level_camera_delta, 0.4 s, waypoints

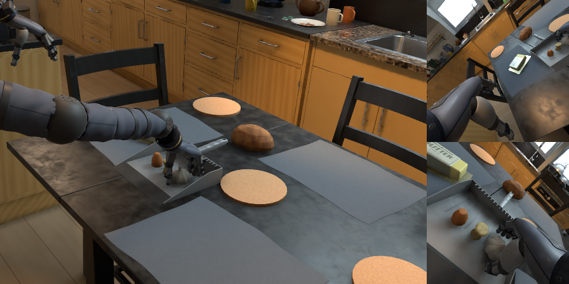R -44 687 1186, 0 100 0, 66 0 75, 74, tips 15 2 124, 22 91 126, 4 91 126, -13 91 122, -27 89 109. L -491 433 1365, 0 100 0, -76 0 -65, 96, tips 15 12 123, 21 -106 124, 4 -106 125, -13 -107 122, -28 -104 102. Camera 711, 3 44 90, 100 -7 0

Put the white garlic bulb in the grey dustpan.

R500450499500500500501t500499500i500500500m500500500r500500500l499504499 L500500500500500500500
